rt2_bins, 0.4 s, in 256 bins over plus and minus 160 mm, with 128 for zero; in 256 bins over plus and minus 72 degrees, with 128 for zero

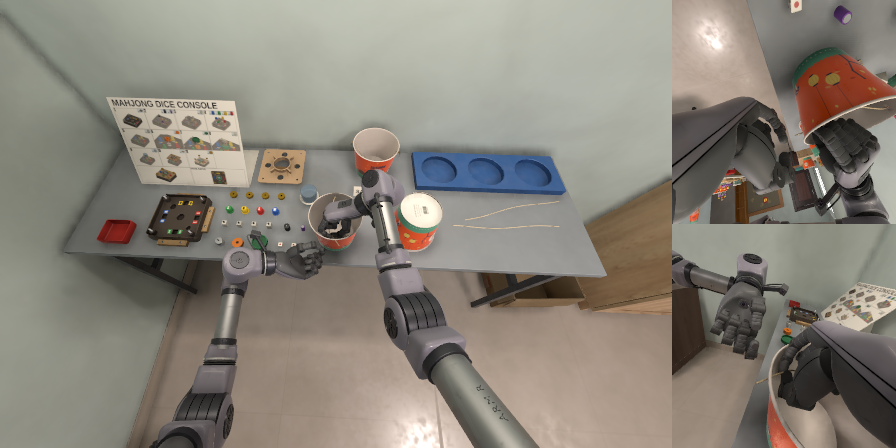R 545 19 907, -35 25 -90, 19 96 19, 0, tips 13 43 108, 21 49 110, 5 45 62, -12 43 55, -28 40 51. L 493 35 947, 34 -91 25, 12 30 95, 5, tips 16 -32 108, 22 -60 110, 5 -44 74, -11 -40 66, -27 -38 60. Base. Head 0 62. Camera 224 0 1596, 47 0 -88, 0 -100 0

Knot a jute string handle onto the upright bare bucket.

0 128 128 128 128 128 128 255 128 128 128 128 128 128 128 128 128 128 128 128 128 128 128 140 103 107 109 126 150 243 128 128 128 128 128 128 128 128 128 128 128 128 128 128 128 128 128 128 128 128
